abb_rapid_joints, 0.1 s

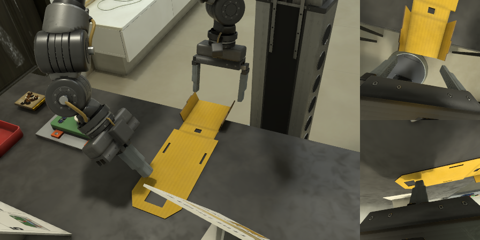R joints 65 1 -117 35 -30 38 40, 580 -4 33, -13 62 -78, -98 -20 0, 0. L joints 64 -22 -131 97 -75 -38 49, 279 -23 23, 26 5 -96, 19 -98 0, 110. Torso joints 865. Base. Camera 863 366 570, -55 -50 -67, -60 79 -10
T_ROB_R: MoveAbsJ [65.3,1.3,-117.5,35.5,-29.5,38.3,40.5], vmax, fine, tool0;
T_ROB_R: g_MoveTo 0.0;
T_ROB_L: MoveAbsJ [64.1,-21.8,-131.2,96.8,-75.0,-38.1,48.9], vmax, fine, tool0;
T_ROB_L: g_MoveTo 110.0;
Set_torso [864.9];
Set_base [0.0,0.0,0.0];

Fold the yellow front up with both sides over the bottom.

T_ROB_R: MoveAbsJ [64.2,-0.4,-118.9,31.3,-28.5,40.7,40.3], vmax, fine, tool0;
T_ROB_L: MoveAbsJ [61.8,-20.9,-131.2,93.9,-74.4,-40.2,46.0], vmax, fine, tool0;
